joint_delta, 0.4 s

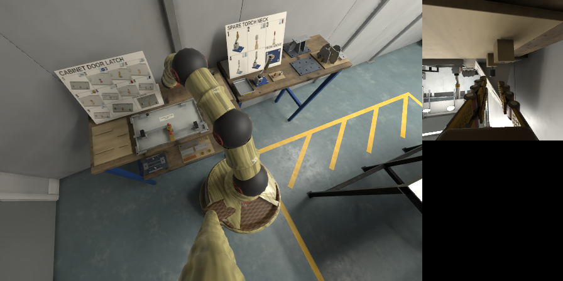R joints -9 40 26 73 -80 80 -42, 731 -160 86, 13 -96 -25, 99 14 -1, 24. Torso joints 148. Base. Camera 33 166 755, 35 -18 -92, -44 -90 0

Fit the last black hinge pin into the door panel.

R516513505493485486516500 B500500500
